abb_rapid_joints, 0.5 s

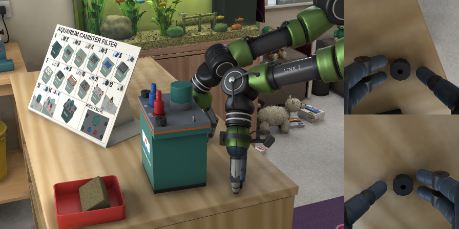R joints -5 13 60 -21 -38 -146, 598 -204 20, -4 1 -100, -96 28 4, 36, tips 0 -27 145, 12 26 146, -12 26 146. L joints -28 20 50 -37 -82 -67, 529 61 19, -2 -3 -100, 24 97 -4, 35, tips 0 27 145, 12 -26 146, -12 -26 146. Torso joints 845. Base. Camera 736 1124 672, -5 -91 -40, -100 6 -2
T_ROB_R: MoveAbsJ [-4.6,12.9,60.2,-21.2,-37.8,-146.3], vmax, fine, tool0;
T_ROB_R: g_MoveTo 35.8;
T_ROB_R: Set_thumb [0.0,-26.9,145.1];
T_ROB_R: Set_index [11.5,26.0,146.4];
T_ROB_R: Set_middle [-11.5,26.0,146.4];
T_ROB_L: MoveAbsJ [-28.0,19.5,50.2,-37.4,-82.1,-66.5], vmax, fine, tool0;
T_ROB_L: g_MoveTo 35.2;
T_ROB_L: Set_thumb [0.0,26.7,144.8];
T_ROB_L: Set_index [11.5,-25.7,146.3];
T_ROB_L: Set_middle [-11.5,-25.5,146.3];
Set_torso [845.1];
Set_base [0.0,0.0,0.0];

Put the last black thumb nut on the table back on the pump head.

T_ROB_R: MoveAbsJ [-4.6,12.9,60.1,-21.3,-37.8,-146.2], vmax, fine, tool0;
T_ROB_R: g_MoveTo 26.5;
T_ROB_R: Set_thumb [0.0,-20.0,145.0];
T_ROB_R: Set_index [11.5,19.4,146.4];
T_ROB_R: Set_middle [-11.5,19.5,146.4];
T_ROB_L: MoveAbsJ [-28.0,19.6,50.3,-37.4,-82.0,-66.4], vmax, fine, tool0;
T_ROB_L: g_MoveTo 18.9;
T_ROB_L: Set_thumb [0.0,19.2,144.9];
T_ROB_L: Set_index [11.5,-18.4,146.0];
T_ROB_L: Set_middle [-11.5,-18.2,145.9];
Set_base [-0.2,0.1,0.0];
